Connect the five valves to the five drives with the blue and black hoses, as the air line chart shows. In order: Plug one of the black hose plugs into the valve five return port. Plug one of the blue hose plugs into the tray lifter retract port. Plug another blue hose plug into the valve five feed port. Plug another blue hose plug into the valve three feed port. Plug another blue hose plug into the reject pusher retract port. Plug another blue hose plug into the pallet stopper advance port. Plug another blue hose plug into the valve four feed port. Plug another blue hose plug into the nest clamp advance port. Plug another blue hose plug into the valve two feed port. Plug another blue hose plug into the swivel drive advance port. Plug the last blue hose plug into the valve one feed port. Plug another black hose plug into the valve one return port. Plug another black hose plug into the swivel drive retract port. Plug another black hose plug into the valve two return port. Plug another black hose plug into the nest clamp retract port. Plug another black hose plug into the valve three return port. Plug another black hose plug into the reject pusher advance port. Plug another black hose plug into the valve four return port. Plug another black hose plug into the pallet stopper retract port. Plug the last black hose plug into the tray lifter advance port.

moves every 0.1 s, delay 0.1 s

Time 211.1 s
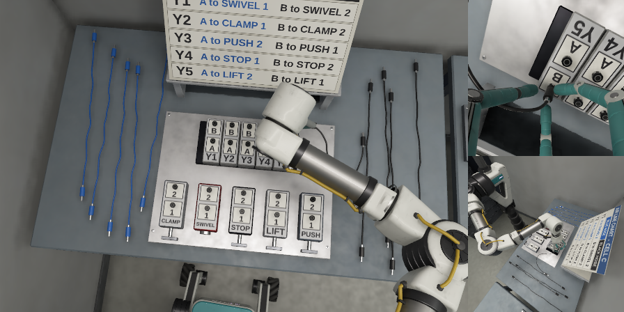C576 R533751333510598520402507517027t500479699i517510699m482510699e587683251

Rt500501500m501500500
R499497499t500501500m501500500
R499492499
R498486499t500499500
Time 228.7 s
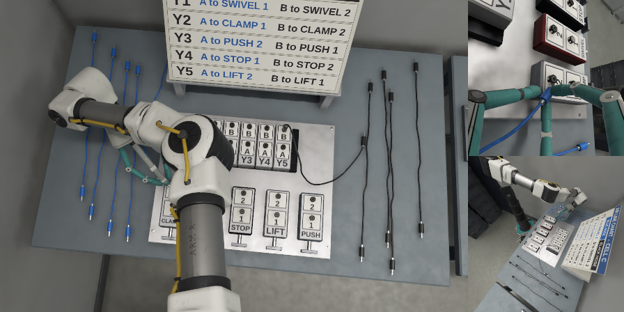C576 R454758299547567443453465419016t500485699i513506699m488507699e484663291

Rt500505498i493498498m505496498
Rt500507498i491496497m508495497
hold
Ri490495497
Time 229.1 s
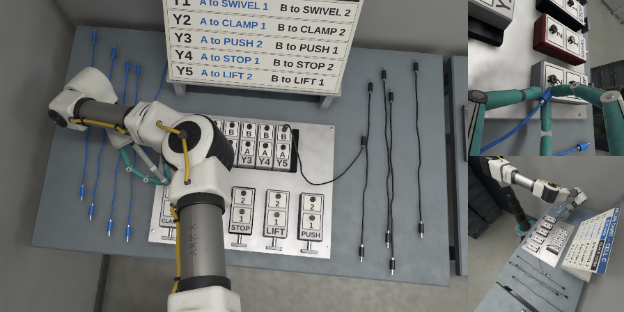C576 R454758299547567443453465419011t500488698i513506699m491506698e484663291

Rt500504498i488494496m507496497
R500500498t500506498i487494495m508495497
Ri485493495m509495497
R500498498t500507498i484492494m510494496
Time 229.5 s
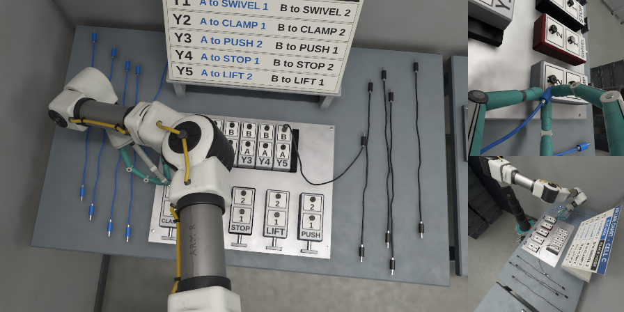C576 R454758298547567443453465419010t500489698i512506699m491505698e484663291

R500497498t500508497i483491493m511493495
R500494499t500509497i482491493m513493495
R500490499t500511496i481491493m515493494
R500486499t500507498i487493495m510496496
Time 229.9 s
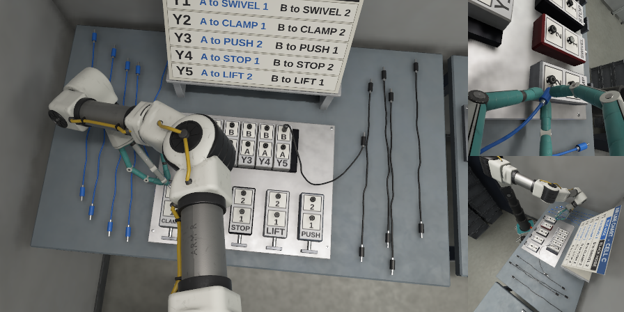C576 R454757298547567443453465419009t500489698i511505698m491505698e485663291

R500481499i488494496
R500478499i489493496e503487504
R499475499e501481505
R499479498
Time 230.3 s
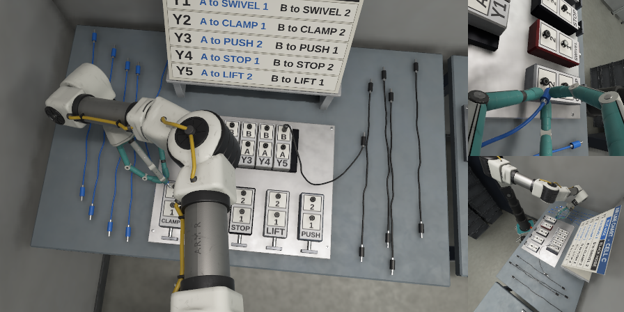C576 R454752299547568443453465419008t500490698i510505698m492505698e487660292

R500486498
hold
hold
hold
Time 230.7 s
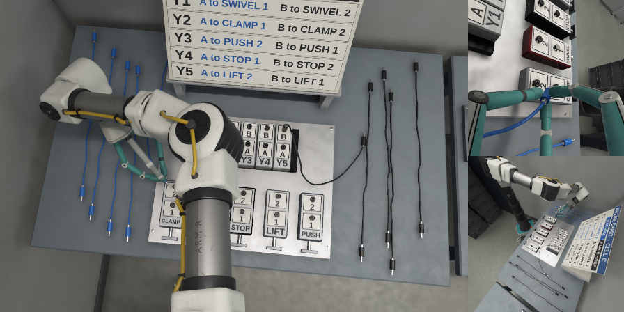C576 R454747299547568443453465419008t500490698i510505698m492505697e488655293

R494497493
R487496486e492498500
R477495477
R471494470
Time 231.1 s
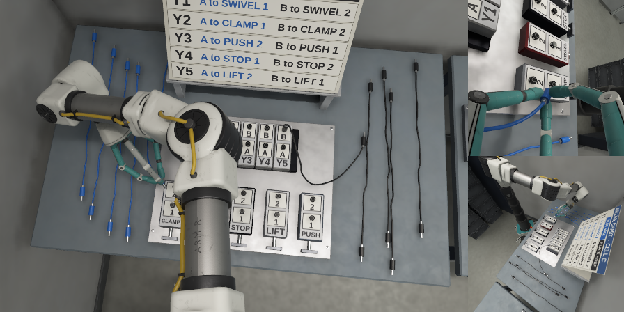C576 R451746296547568443453465419008t500490698i510505698m492505697e487655293

R469494465
R470494462
R475496458e492500500
R480498455
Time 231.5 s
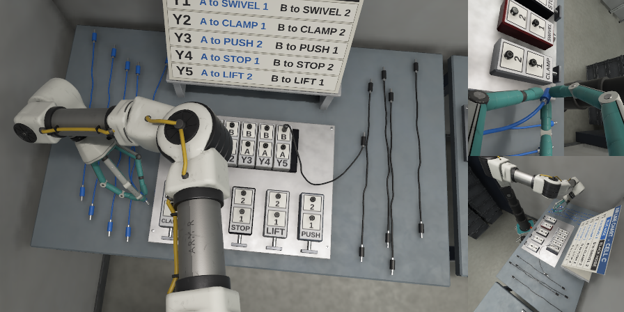C576 R441745285547568444453465419008t500490698i510505698m492505697e483655293

R483500453
R484501452
R485501452e494503499
R485501452
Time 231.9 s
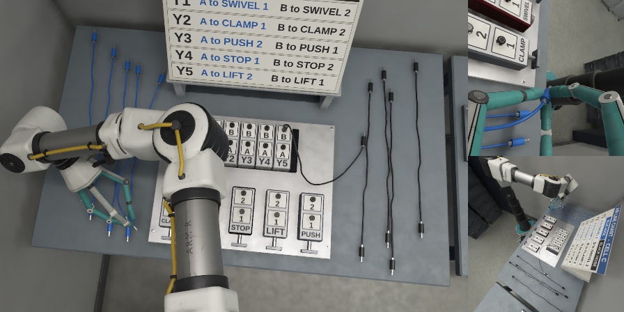C576 R435745269548568444453466419008t500490698i510505698m492505697e482655293

R485501451
R485501451
R486501451
R487501451e488506498
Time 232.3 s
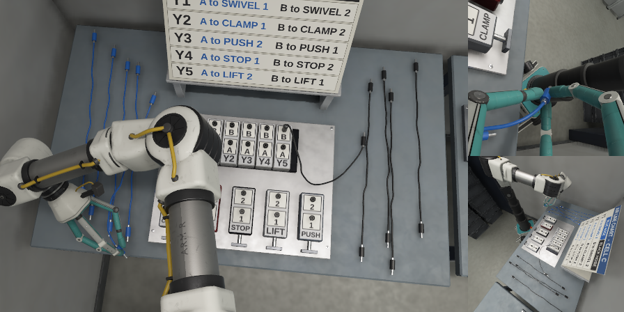C576 R430746253548568444453466419008t500490698i510505698m492505697e479656292

R488501451
R492500452
R500498457
R509497465
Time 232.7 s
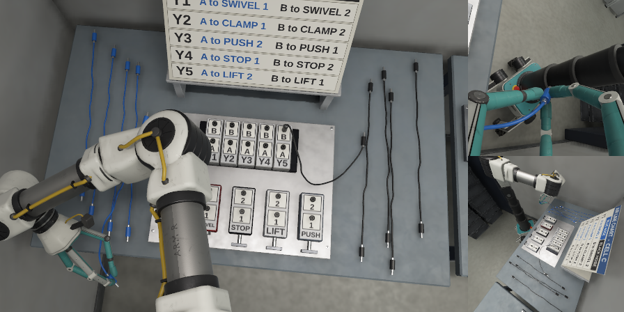C576 R427747237548568444453465419008t500490698i510505698m492505697e475658291

R522495481501501501500e521495503
R533493496501501502500
R540491508502500502500i488493495
R544491514502500502500
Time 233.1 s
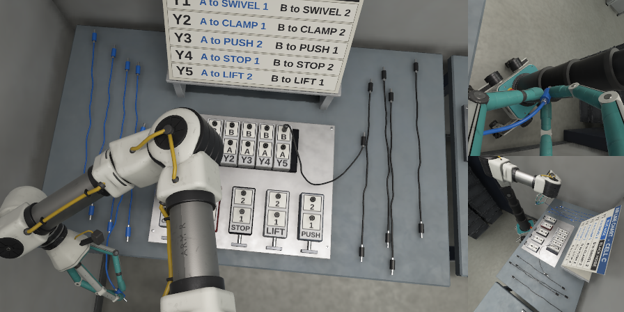C576 R434745231546569444453466419008t500490698i510505698m492505697e480657292

R544491518503500502500
R544493520503500503500
R543494523504499503500e551484497
R542495525505499503500
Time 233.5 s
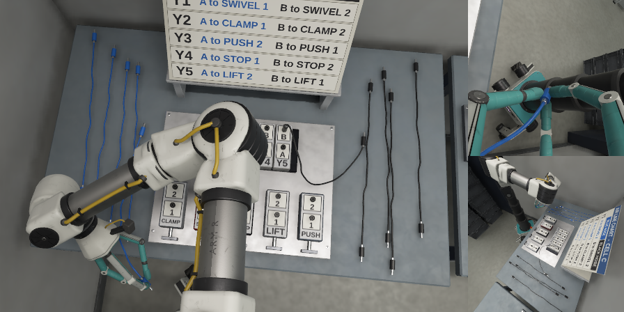C576 R449743238544572446454467418008t500490698i510505698m492505697e497653293

R541494527505499503500
R540494527505499504500
R540495527505499504500
R540495527505499504500
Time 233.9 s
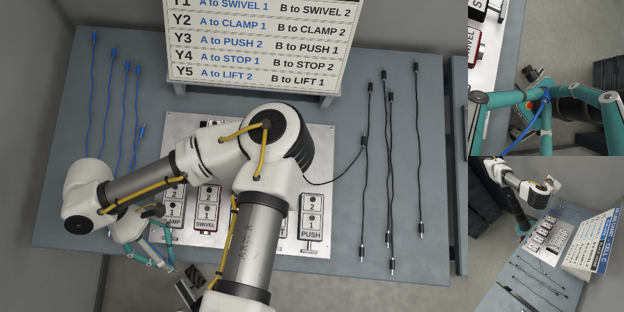C576 R463742248541577451456469416008t500490698i510505698m492505697e515648290

R539495528506499504500
R539494528506499504500
R539494527505499504500
R538495527505499503500
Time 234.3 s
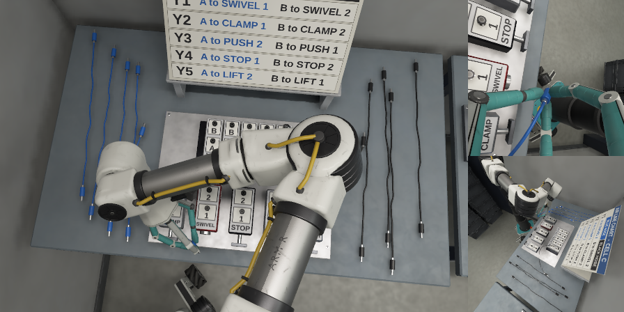C576 R476741259537582456458472413008t500490698i510505698m492505697e532645284

R538496527505499504500
R538496528506499504500
R539495525507499505500
R538495522508499505500
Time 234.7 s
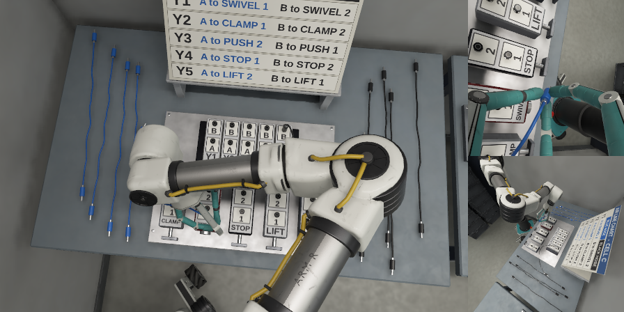C576 R489740269532586461460475412008t500490698i510505698m492505697e546642276

R536497518510499507500
R533499515511499509500
R532500512513499511500e543493450
R531500510514499511500
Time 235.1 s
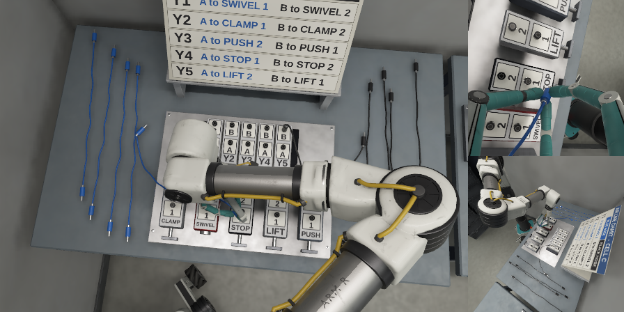C576 R501740276525593471463482409008t500490698i510505698m492505697e559640264

R530500510514499511500e538495443
R530500510514498511500
R531501511514498511500e531494440
R531500511515498512500
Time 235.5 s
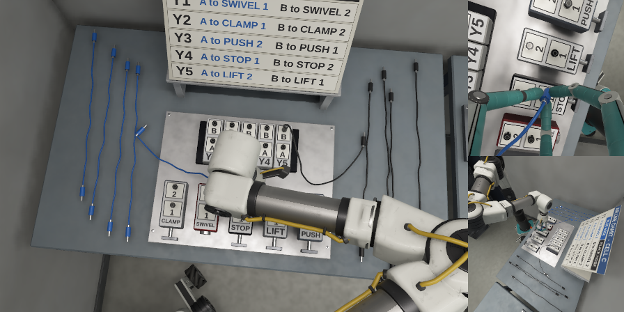C576 R511741282512598487466492406008t500490698i510505698m492505697e572638246

R530501509514499512500e524495439
R529501508514499511500
R525504505514499511500
R522507501514498511500e512499445
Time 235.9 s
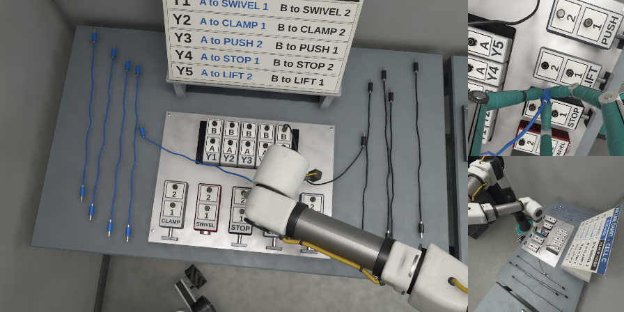C576 R520742286498600503468502405008t500490698i510505698m492505697e581635225

R518507499513499511500
R515506498512499510500
R510505498509499508500i487493495m509495497
R507503499507499505500
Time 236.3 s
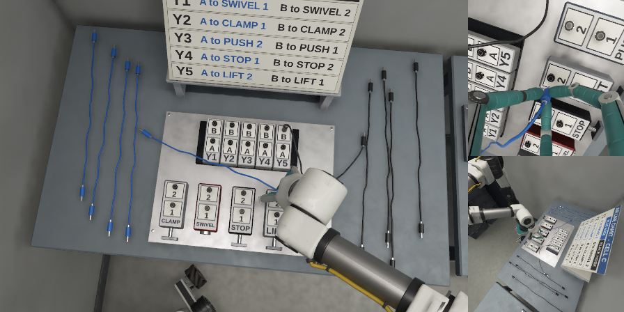C576 R526744287486597517469512406008t500490698i510505698m492505697e584635208

R503501499504500503500
hold
hold
hold
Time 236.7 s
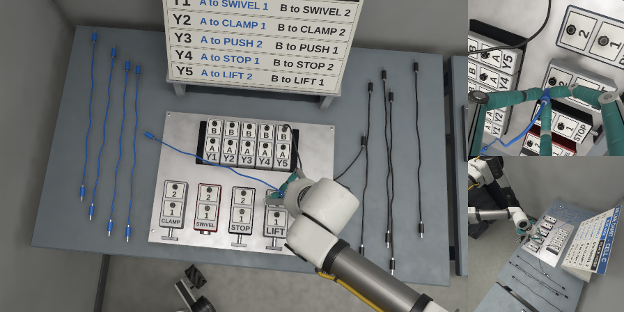C576 R527745287482596522469515406007t500490698i510505698m492505698e585635202

hold
hold
R498500500
R498500501
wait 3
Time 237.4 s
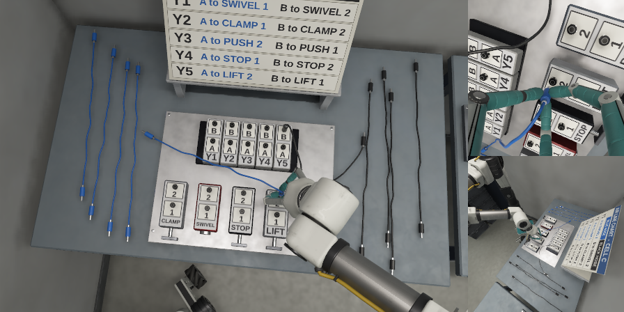C576 R527745288482596522468515406007t500490698i510505698m492504698e585635202

R498505500e500505504
R498510501
R498512501499500500500
R499510500
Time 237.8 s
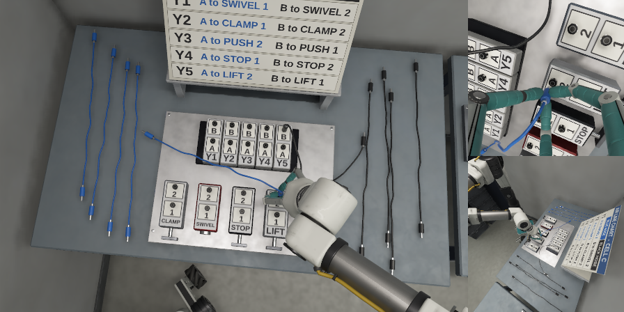C576 R526747288482596522468515406007t500490698i510505698m492504698e585636203

R498507499
R498506499
R499506499
R499506499e500505502
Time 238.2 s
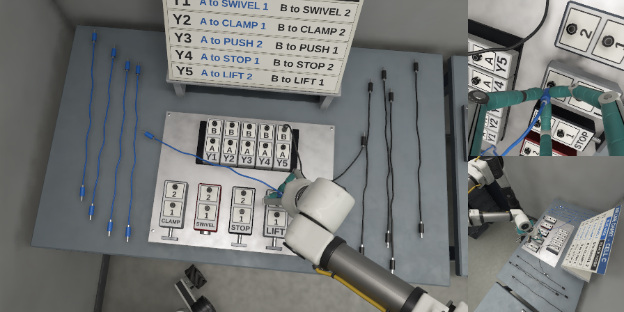C576 R526750288482596521468514406007t500490698i510505698m492504698e585637205

hold
Rt500508497i486491494m512495496
Rt500510496i484490493m514495495
Rt500511496i482489492m516494494
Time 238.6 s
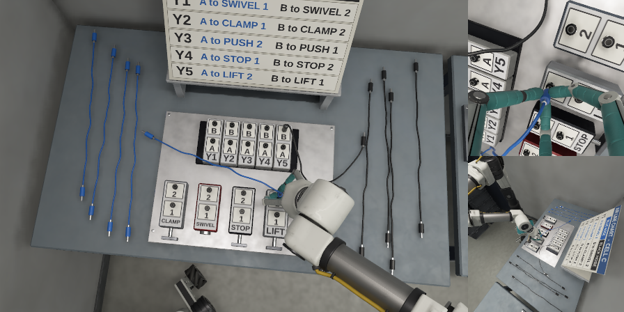C576 R526751288482596521468515406007t500490698i510505698m492504698e585638205

hold
hold
R498499500
R498497500
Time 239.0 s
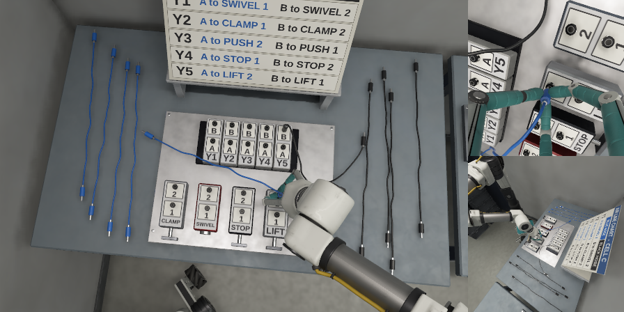C576 R526751288482596521468515406006t500490697i510504698m492504698e585638205

R498497500498500499500
R498497500496500498500t500508497i485491493m513495495
R498499500496500498500t500506498i488493495m509497497
R499501501497500498500
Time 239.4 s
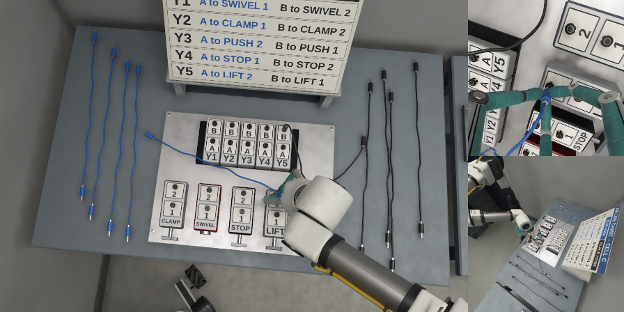C576 R526751288483597519469513406007t500490697i510504698m492504698e585637206

R499503500
R499504500m510497496
R499504499t500507498i487492495m511496496
Rt500509497i485491494m513495495
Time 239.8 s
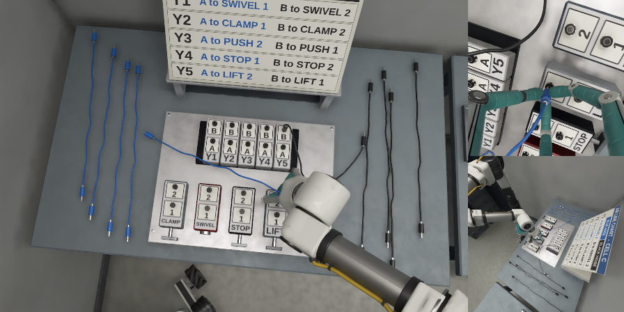C576 R526751288484597517469511406007t500490697i510504698m492504697e584637209

Rt500510496i483490492m515494494
Rt500511496i482489492
Rm515494494
hold
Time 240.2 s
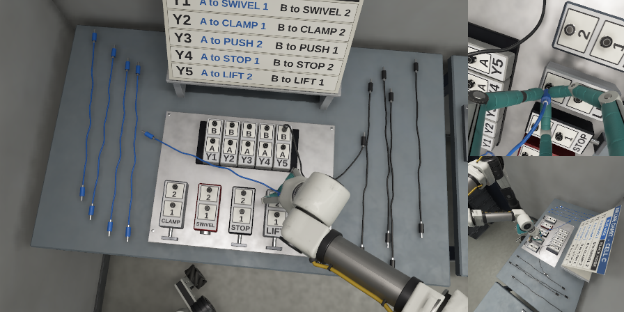C576 R526752288484597517469511406006t500490697i510504698m492504697e584637209

hold
R499499500
R498496500
R499493500
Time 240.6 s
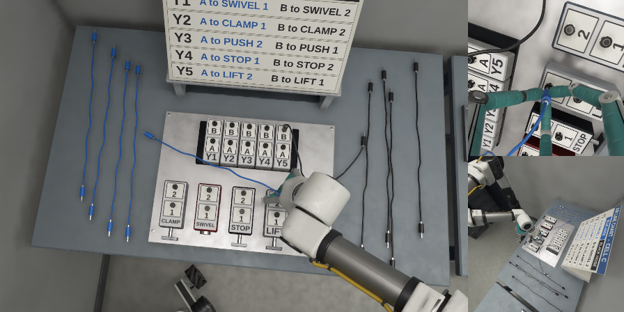C576 R526751288484597517469511406006t500490697i510504698m492504697e584637209

R499492499t500508498i485491494m512496496e500500497
R499493499t500505499i488493495m509497497
R499496498
Rt500506498
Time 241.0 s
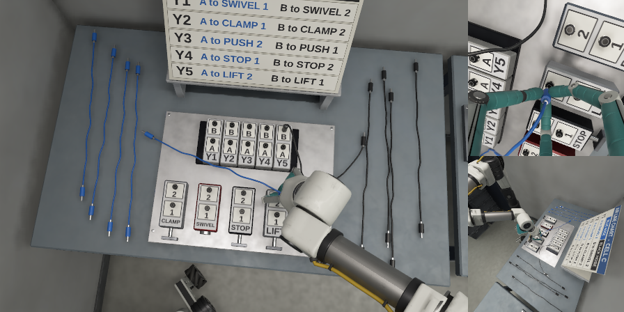C576 R526750288484597517469511406007t500489698i510504698m492504698e584637208

hold
hold
R499499500498500497500
R499500501496500495500
R497500502495500493500
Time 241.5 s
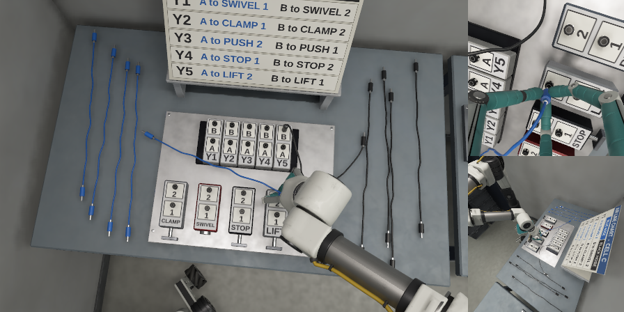C576 R527749288485598516469511406007t500489698i510504698m492504698e584636208

R496501502496500494500
R497500501497500495500
hold
hold
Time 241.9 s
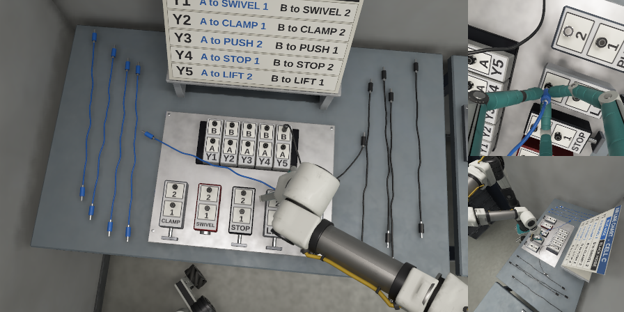C576 R527750288492599511469508405007t500489698i510504698m492504698e583636215

hold
R500499498
Ri487494496
R500500498
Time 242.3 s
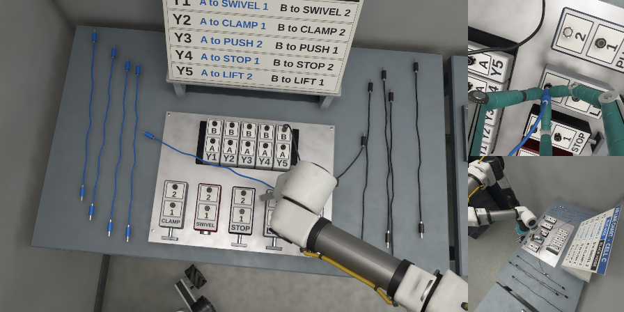C576 R527750288493599511469508405007t500489698i510504698m492504698e583636216

R499501499
R498502499
R498502500
R498502500
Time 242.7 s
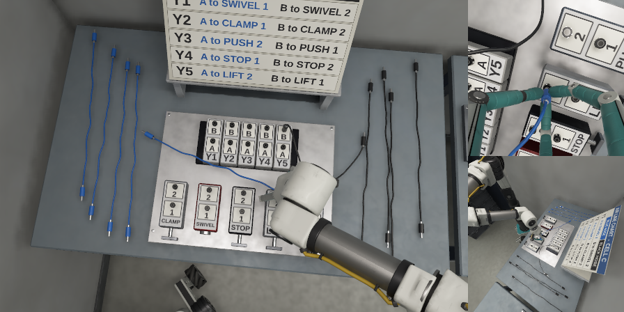C576 R527751288493599511470508405007t500490698i510505699m492504698e583636216

hold
R498501499
R499501499
R499501499
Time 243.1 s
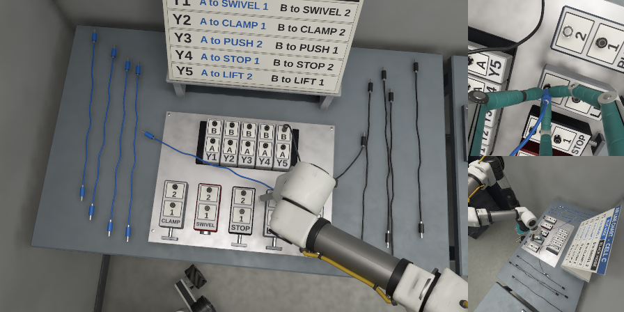C576 R526751288493599511469508405007t500490698i510505699m492504698e583636217

R500501499
hold
hold
hold
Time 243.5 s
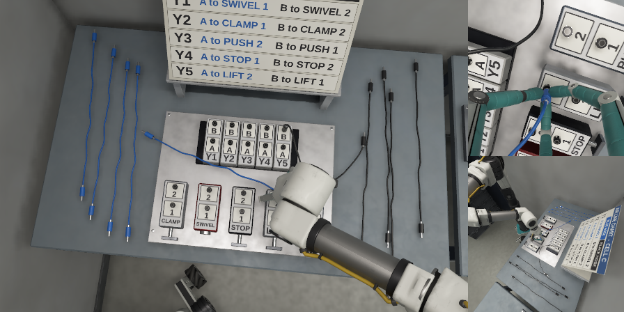C576 R527752288493599511469508405007t500490698i510505699m492504698e583636217

R499501499t500512496i480489491m517492493
R498503499t500517493i474486486m523489489e500504501
R498504499i473485486
R499505499t500519492i470483484m527487487
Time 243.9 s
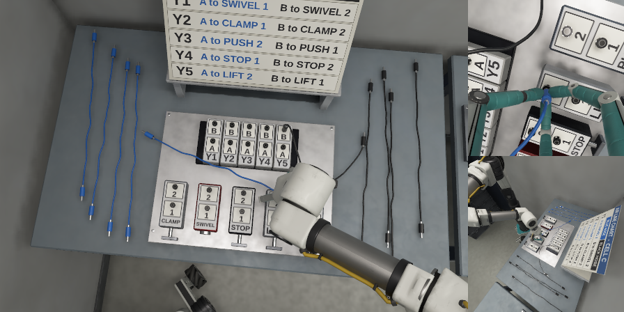C576 R526752288493599511469508405006t500491697i510505698m493504697e583636217

R499506500t500522491i466481481m530485484
R500507500t500525489i463479478m534483481
R499508500
R500509499
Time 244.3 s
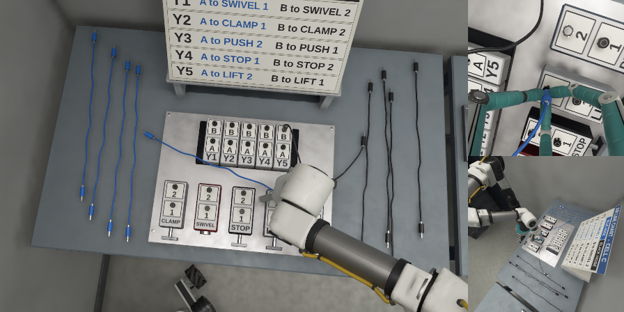C576 R526753288493599511469508405005t500491697i509505698m493504697e583637217

R499510499
R500510499
hold
hold
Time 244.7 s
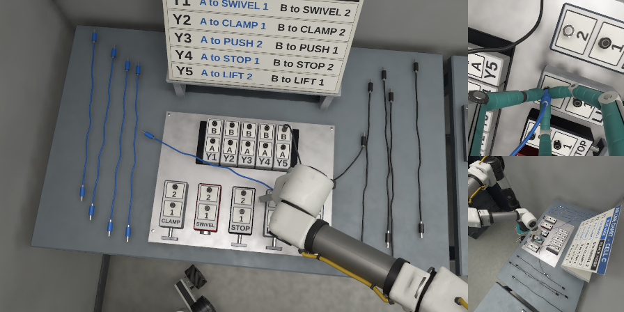C576 R526755288493599511469509405005t500491697i509504697m493503697e583637218

hold
R499503499i464479480m535485482
R499500499
R499498499
R499496499
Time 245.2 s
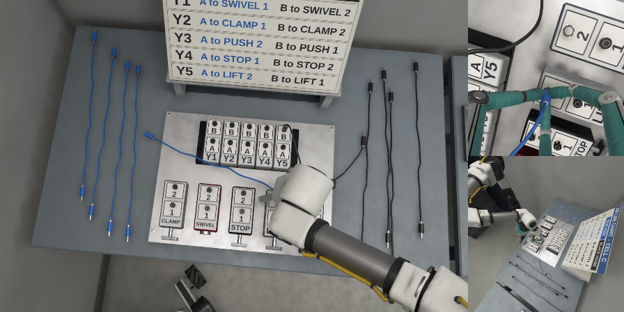C576 R526755288493599511469508405005t500491697i509505697m493503697e583637218

hold
hold
hold
Rt500519492i472483485m527489486
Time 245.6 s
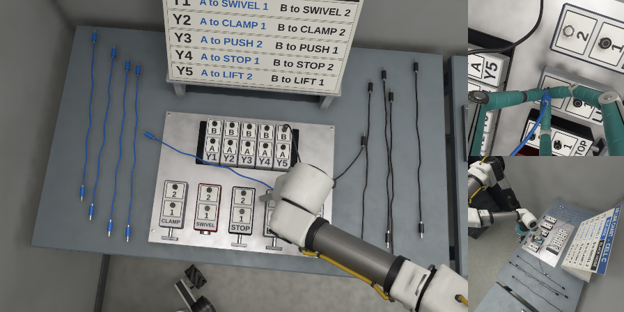C576 R526754288493599510469508405005t500491697i509505698m493503697e583637218

R499498498t500506498i490494496m510496496
R499497498t500499500i501500500m499500500
R499496498t500499500i501501500
R499492499t500499500i501501500m499501500
R500486499t500499500i501501500m499501500
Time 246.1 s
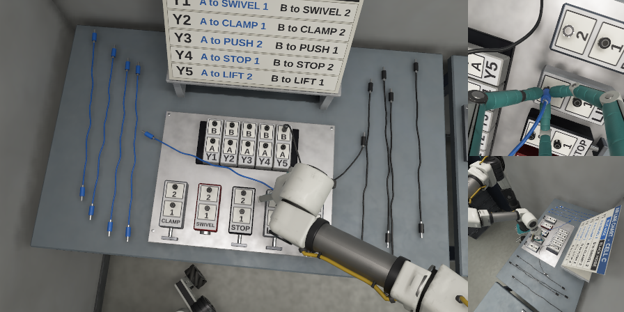C576 R526754288493599511469508405010t500488697i511506698m491504698e583636218

R500480499t500496500i504502500m495504500e502497490
R500473499t500493501i505503501m494504501
R498463499m495504501
R497456500t500497501i502502501m497502501e502493486
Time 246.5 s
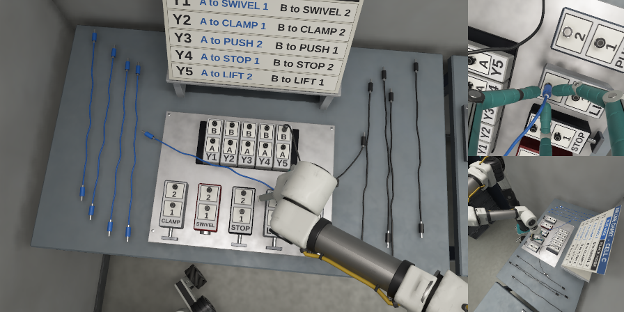C576 R527748288493599511469508405020t500484698i515508698m486507698e583635215

R497465500t500499501
Rt500499501i501501500m498501501
hold
R499498500
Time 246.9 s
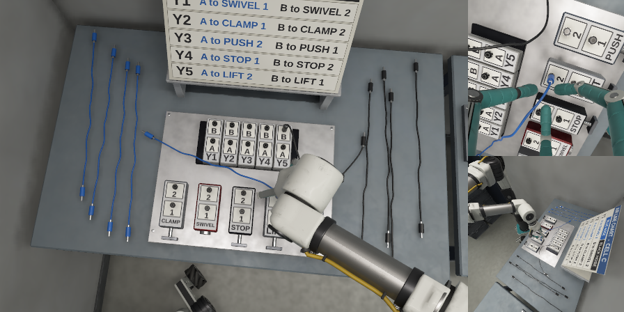C576 R526737288493599511469508405026t500480699i517510699m483510699e584633211

hold
hold
R496490502498504502500
R493483504497509503500
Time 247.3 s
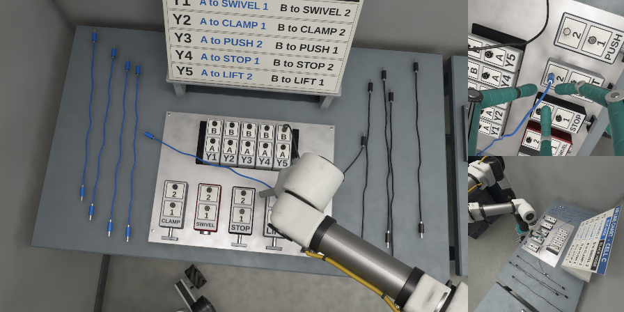C576 R526736288493599511469508405027t500480700i517510699m482510700e584633211

R488482507495514505500
R486488509494518505500e498508516
R484493511493520506500
R483495511492521506500
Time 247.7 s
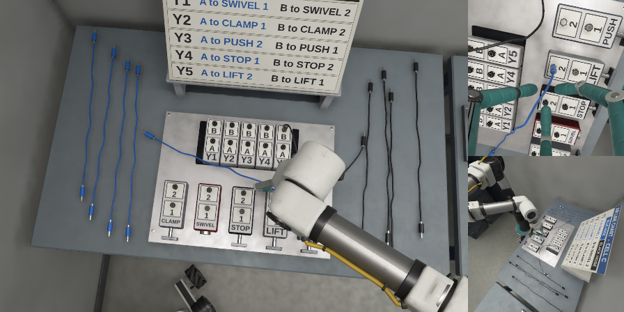C576 R523732290489599507456502410027t500480700i517510699m482510700e584634213

R484495510492521506500
R483494510492521507500
R484495510493521507500e497508516
R484495510493521507500
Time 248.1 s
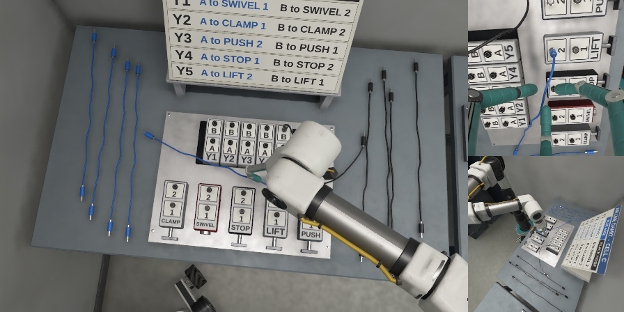C576 R517730293483599502436490424027t500480700i517510699m482510700e582636220

R485495510493521506500
R485495509492520506500
R485495510492520506500
R485495510493521507500e497506511
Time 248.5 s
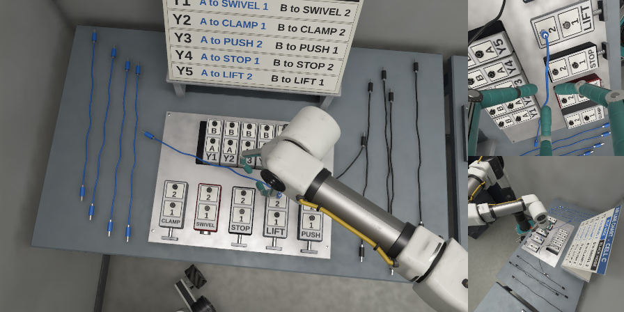C576 R512729297476597498420479443027t500480700i517510699m482510700e581638224

R484495509493521507500
R484495509493521507500
R484495509493521506500
R484496509492521506500
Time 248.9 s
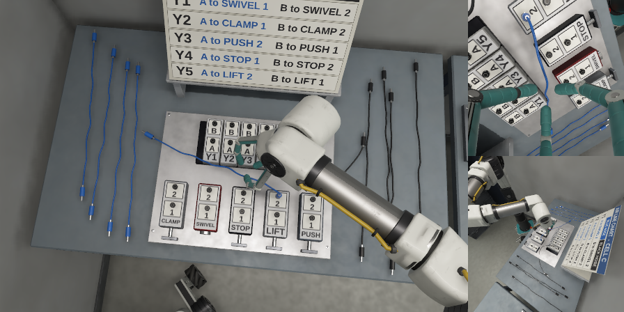C576 R506727300467594497411468467027t500480700i517510699m482510700e581639227

R483497509492521507500
R482499509493521507500e497505508
R480502509493520507500
R478505510493520506500
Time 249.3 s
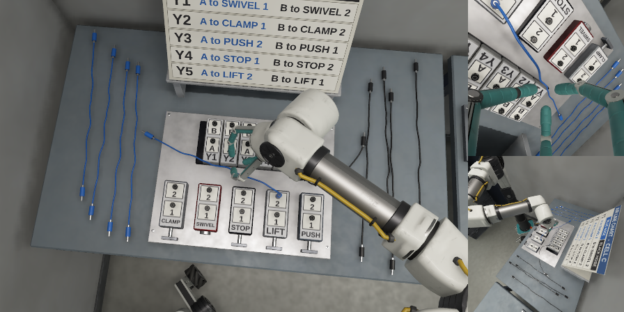C576 R500727304459591497409459493027t500480700i517510699m482510700e580639230

R475507510493521506500
R474509510492521506500
R473510510493521507500
R473510510493521507500
